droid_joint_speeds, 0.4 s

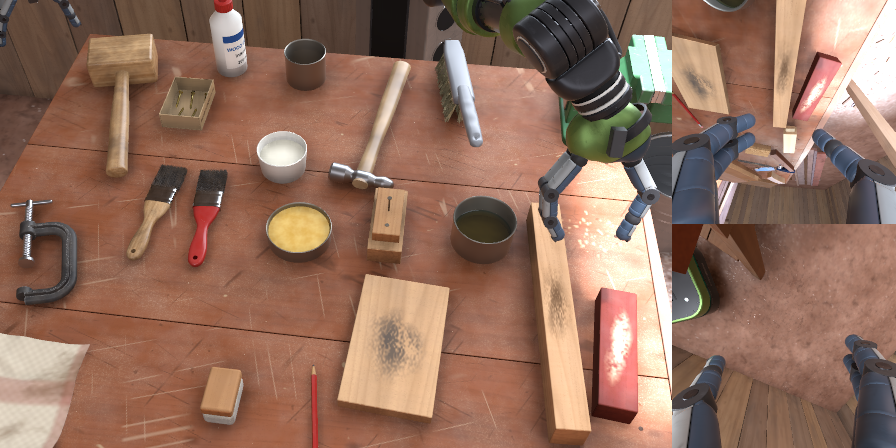R joints 8 38 38 0 -110 0, 613 -291 866, 10 -1 -99, 99 -13 10, 126, tips 0 -75 146, 12 74 147, -12 74 147. L joints 64 25 92 -32 -82 -102, 317 803 1077, 28 31 -91, -74 67 0, 62, tips 0 40 145, 12 -39 147, -12 -39 147. Torso joints 746. Camera 897 1077 1765, -38 -51 -77, -80 60 -1

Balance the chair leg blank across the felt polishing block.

[0.00, 0.00, 0.00, 0.00, 0.00, 0.00, 0.00, 0.000, 0.000, 0.000, 0.000, 0.000, 0.000, 0.000, 0.000, 0.000, 0.00, 0.00, 0.00, 0.00, 0.00, 0.00, 0.50, 0.000, 0.000, 0.000, 0.000, 0.000, 0.000, 0.000, 0.000, 0.000, -0.094]
